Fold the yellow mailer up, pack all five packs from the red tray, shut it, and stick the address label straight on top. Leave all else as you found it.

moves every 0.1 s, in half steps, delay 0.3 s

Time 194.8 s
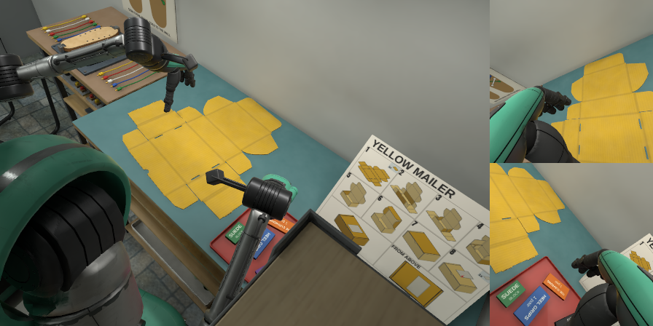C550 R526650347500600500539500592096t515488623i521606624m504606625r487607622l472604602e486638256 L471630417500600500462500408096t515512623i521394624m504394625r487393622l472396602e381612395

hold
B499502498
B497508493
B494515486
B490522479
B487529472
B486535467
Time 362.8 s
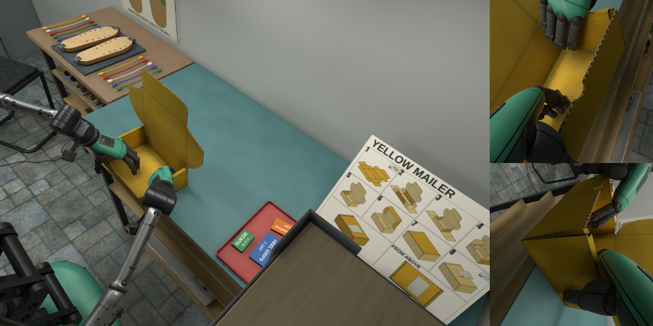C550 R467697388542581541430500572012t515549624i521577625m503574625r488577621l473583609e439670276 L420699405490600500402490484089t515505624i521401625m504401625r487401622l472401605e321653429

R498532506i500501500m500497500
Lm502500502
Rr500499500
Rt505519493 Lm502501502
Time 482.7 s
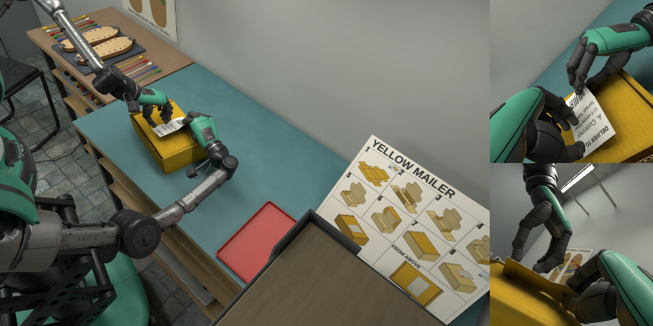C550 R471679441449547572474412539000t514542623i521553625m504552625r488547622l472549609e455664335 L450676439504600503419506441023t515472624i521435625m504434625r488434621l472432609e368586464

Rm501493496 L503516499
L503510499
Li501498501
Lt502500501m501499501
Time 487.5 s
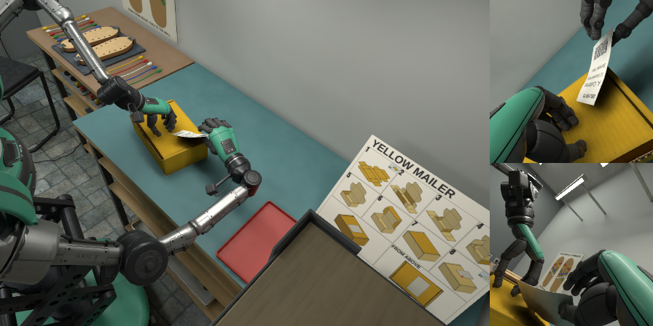C550 R486668421450547573474412539017t515530625i521562625m504562625r488563622l472565609e462662321 L453681434505600503419506441022t518472624i521435625m504435625r488434621l472432609e373591465

Lt502507501
Rt501500500 L497510503
L495490507t502507501
Rt501499501 L501474520498500493500t500507501
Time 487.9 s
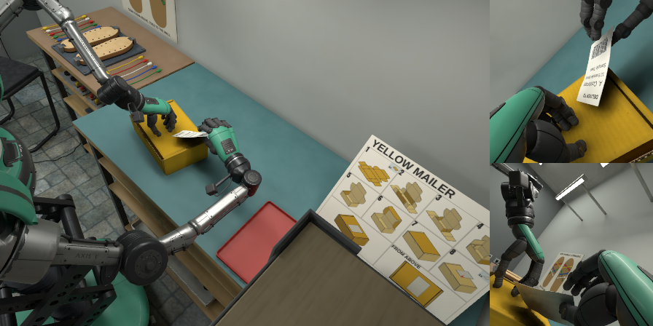C550 R486668421449547573474412539016t514531624i521562625m504562625r488563622l472565609e461662321 L453681434505600503419506441022t517471625i521435625m504435625r488434621l472432609e373591465

L510464536490502481500t497500500
L517466547484504475500t497496499
L521470553480504473500t497495499
L516480542484504479500e451514512
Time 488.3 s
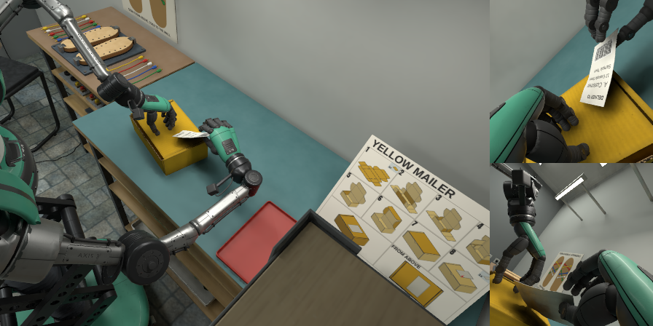C550 R487669421449547572474412539016t515531624i521562625m504562625r488563622l472565609e462662321 L453679436506600502419506441028t519478626i521435625m504435625r488434621l472432609e370590466

L508492520e480504503
Rt500500499 Lt500499500
Lt500499500
hold
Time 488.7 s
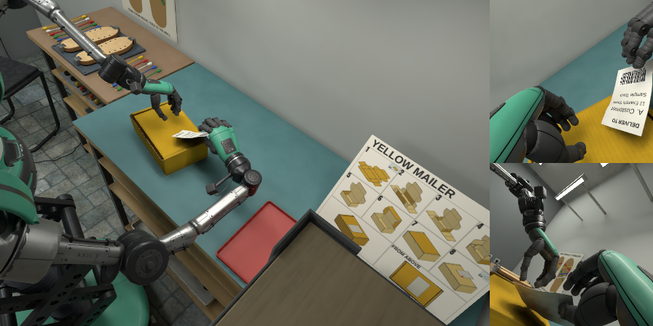C550 R486668421449547572474412539017t515530625i521562625m504562625r488563622l472565609e462662321 L458673446523597489419512442024t515473625i521435625m504435625r488434621l472432609e356594470

hold
hold
hold
L538506512493500489500t500503500i500496501m500496500r500496500l500496500e519508501
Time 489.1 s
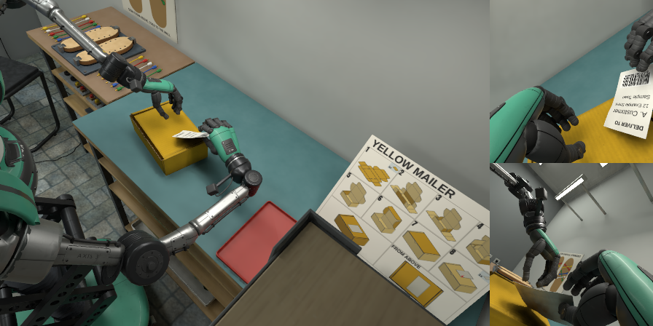C550 R487668421449547573474412539017t515530624i521562625m504562625r488563622l472565609e462663321 L458672446524596488419513443023t515472625i521435625m504435625r488434621l472432609e356594470

Rt500501501 L574512525485502477500t500509500i500491501m500491500r500491500l500491500e539516499
L587516536482504474500t500514500i500486500m500486500r500486500l500486500e542528501
L584516539483504477500t500517500i500483500m500485500r500484500l500484500e540536502
L564516517487504483500t500513500m500487500r500488500l501490500e541532498
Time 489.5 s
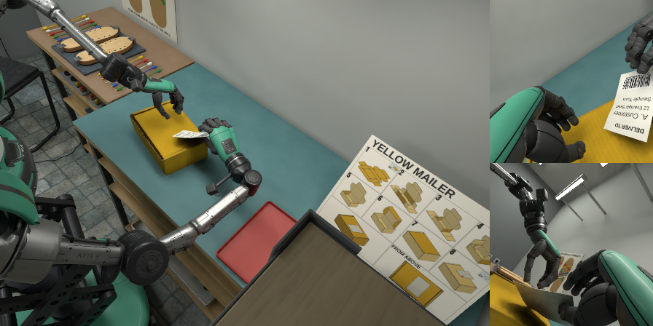C550 R487668421449547573474412539017t515530624i521562625m504562625r488563622l472565609e462662321 L461673447527595487420514442024t515473625i521434625m504434625r488433621l472431609e357595470

L543516488r500493500
L531516469l500498500
L526514465
Rt500499499 L513510471e524510494
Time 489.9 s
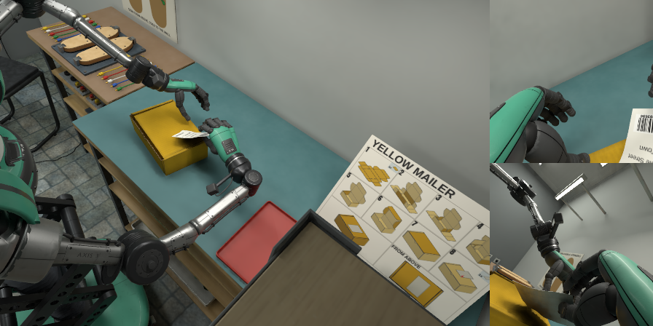C550 R487669421449547572474412539016t515531625i521562625m504562625r488563622l472565609e461662321 L479676453540588475420520443059t515490625i521416626m504417625r488416622l472413609e367600470

Re505494498 L498504476e507502498
L489504479e497500501
L483504481e492504504
L478502484t499503500e488498504
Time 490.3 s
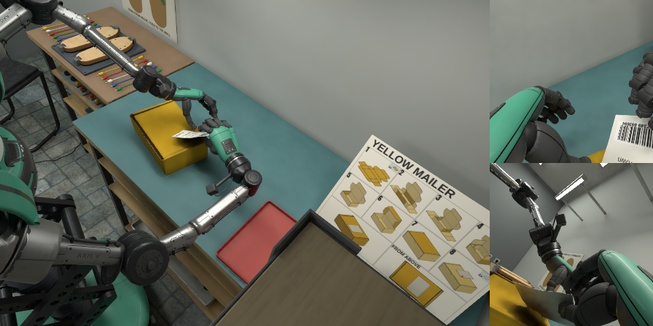C550 R487668421449547573474412539016t515531625i521562625m504562625r488563622l472565609e462663321 L484678446541587474421521443063t515492625i521414626m504413625r488413622l473411609e373602468

L478502485e488496504
L478502484t498504499e492492499
L479502482e494492500
Rt500500501 Le496494501
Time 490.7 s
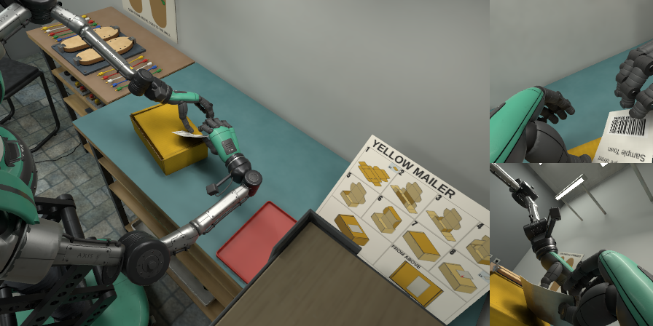C550 R487669421449547573474412539017t515530624i521562625m504562625r488563622l472565609e462662321 L481679442541587474421520443062t516491625i521414626m504413625r488413622l473411609e372602468

L495502496t499503500
hold
hold
hold
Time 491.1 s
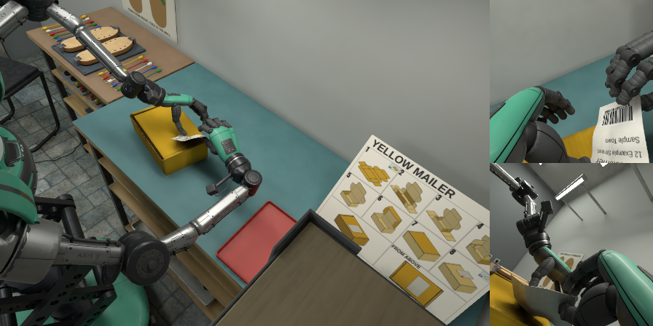C550 R487669421449547572474412539017t515530624i521562625m504562625r488563622l472565609e462662321 L477679439541587474421521443064t515493624i521414626m504413625r488413622l473411609e370601469

Rt500501500 L500500506
L499498515
L499498519
R500498500t500500499 L500498517t499501500
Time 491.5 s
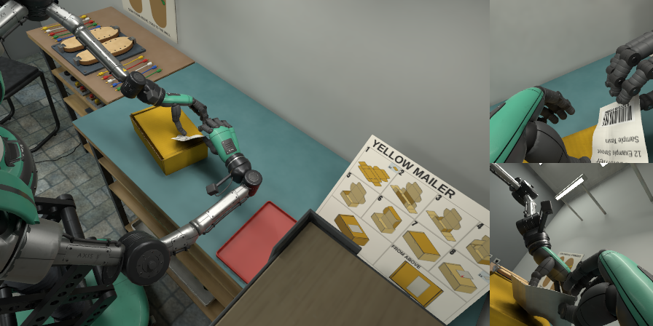C550 R487669421449547573474412539017t515530625i521562625m504562625r488563622l472565609e462662321 L477679439541587474421520443064t515492624i521414626m504413625r488413622l473411609e370600469

R498490499 L500498511
R499482497 Lt499499500
R498478499 L499500502t500498500
R498480499
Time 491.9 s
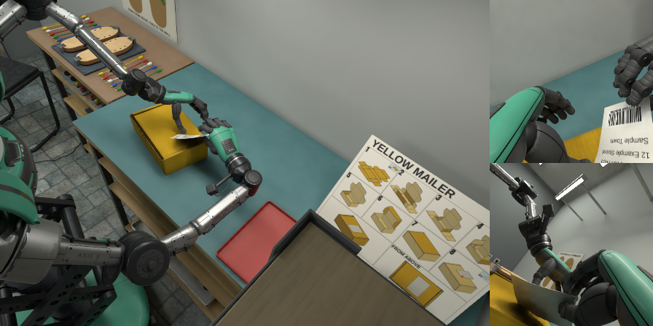C550 R487669421449547572474412539016t515531625i521562625m504562625r488563622l472565609e462662321 L477679442541587474421520443067t515495624i521414626m504413625r488413622l473411609e369600469

R498488499 Lt501498500
hold
R500498500
Rt500499501
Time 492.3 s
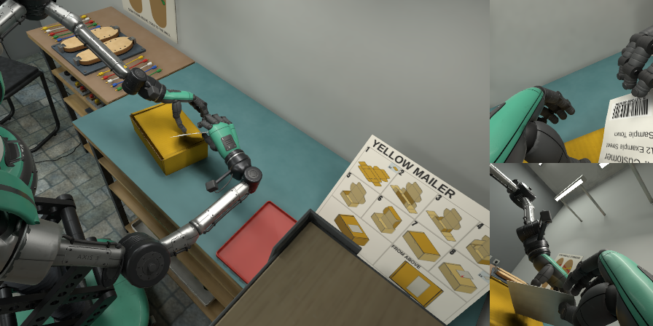C550 R486664421449547572474412539016t515531624i521562625m504562625r488563622l472565609e462662320 L477679443541587474421521443066t515494624i521414626m504413625r488413622l473411609e369600469

hold
hold
R498498499
R496498499 L501498498
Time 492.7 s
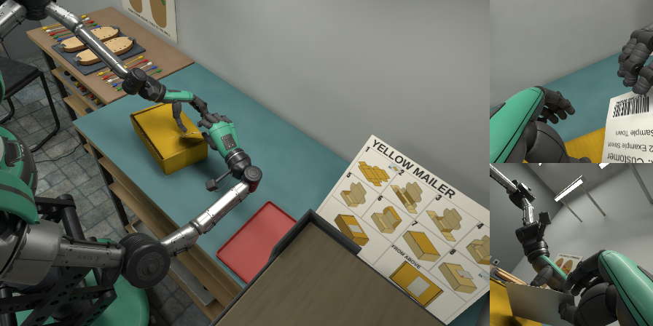C550 R486664421449547572474412539017t515530624i521562625m504562625r488563622l472565609e463662319 L477679443541587474421521443065t515493624i521414626m504413625r488413622l473411609e369600469

Rt500501500
hold
hold
Rt500500499 L484482520t500495500i500503500m500505500r500504500l500503500
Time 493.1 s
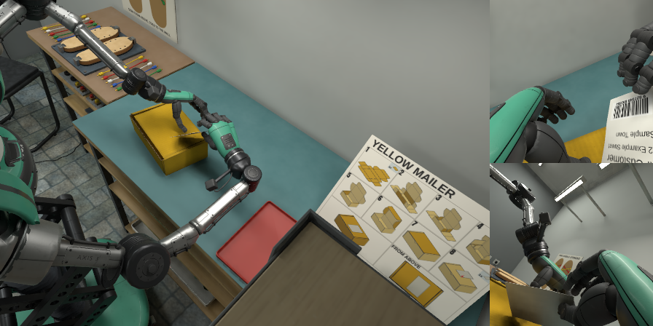C550 R486664421449547572474412539017t515530625i521562625m504562625r488563622l472565609e462662319 L477679443541587474421521443064t515493624i521414626m504413625r488413622l473411609e369600469

R499500502 L467466537t500489500i500509500m500510500r500510500l500508500
R500504506 L453470534506498507500t500487500i500511500m500512500r500512500l500510500
R502510513 L446486519512498515500t500489500i500512500m500512500r500512500l500510500
R505514517 L443494511514498520500t500490500i500513500m500512500r500512500l500510500e480446484
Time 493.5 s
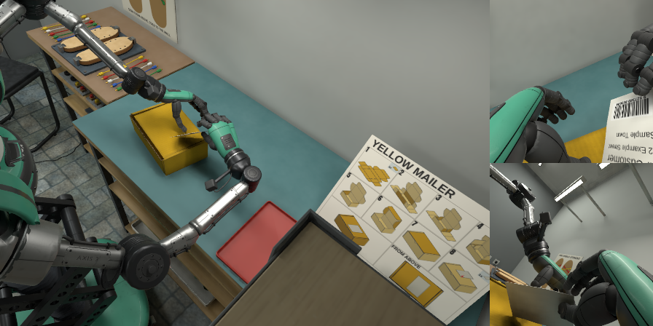C550 R486664421449547573474412539017t515531625i521562625m504562625r488563622l472565609e462662319 L476677445541587474421520443063t515492624i521414626m504414625r488414622l473412610e367599469

R505516517 L441498510513496522500t500492500i500506500m500505500r500505500l500510500e483446481
R507516515 L441496510513496522500t500498500i500505500m500505500r500505500l500503500e482448480
R504516518 L438494511516498521500t500497500r500502500l500503500e476462485
R497512520t500500501 L435494510517498523500t500499499i500503499m500502499e470472489
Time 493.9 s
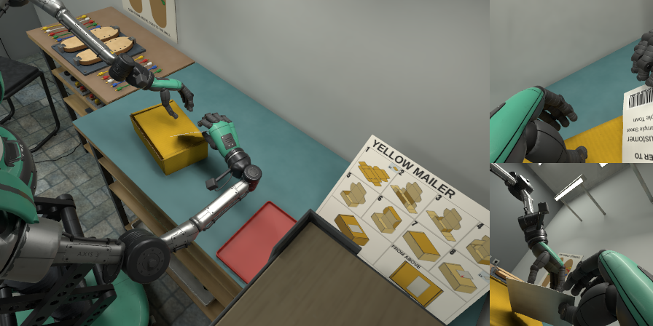C550 R486666423449547572474411539017t515530624i521562625m504562625r488563622l472565609e462661322 L465673450534592481420518443034t515478624i521429626m504429626r488429622l473425610e359591468

R491512520 L433496509516496525500t500492498i500505498m500503499
R490512522 L431496509518496526500t499500500i500501500m500501500
R490512522 L437494509517496523500t500497500i500502500m500501500e478474485
R493508512 L459496506511498517500t501494499i500503500m500502500e483490494
